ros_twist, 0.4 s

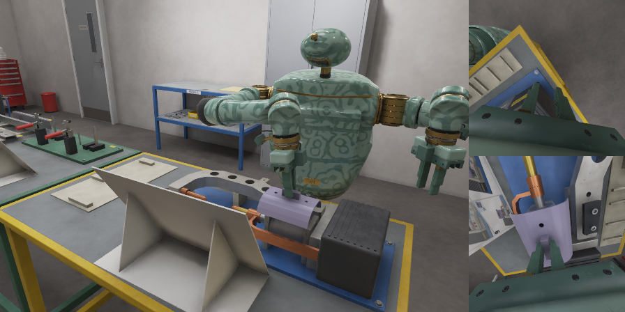R 530 -32 181, 3 16 -99, -98 21 1, 13. L 423 300 204, 0 0 -100, 87 50 0, 30. Base. Camera 1239 52 545, -88 -30 -36, -33 95 2

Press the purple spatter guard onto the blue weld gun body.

right_twist: {linear: {x: 0.002, y: 0.001, z: -0.026}, angular: {x: 0.00, y: 0.00, z: 0.00}}
right_gripper: {position: 0.000}
left_twist: {linear: {x: 0.000, y: 0.000, z: 0.000}, angular: {x: 0.00, y: 0.00, z: 0.00}}
left_gripper: {position: 0.030}
cmd_vel: {linear: {x: 0.000, y: 0.000}, angular: {z: 0.000}}
